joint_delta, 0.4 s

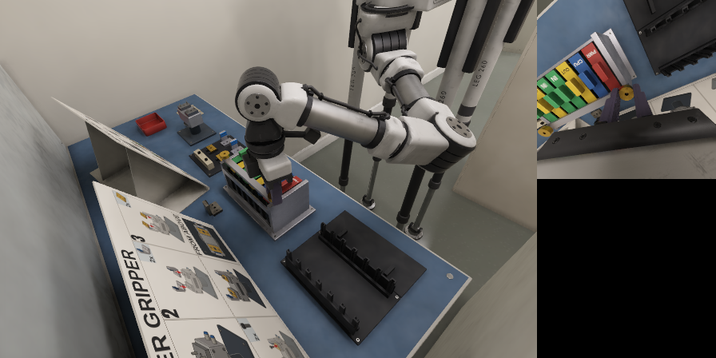R joints -58 78 65 102 -83 -116 -22, 728 104 131, -1 0 -100, 30 95 0, 23. Torso joints 631. Base. Camera 940 423 535, -39 -62 -68, -77 62 -12

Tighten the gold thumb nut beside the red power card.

R499507506499496505868494 B500500500
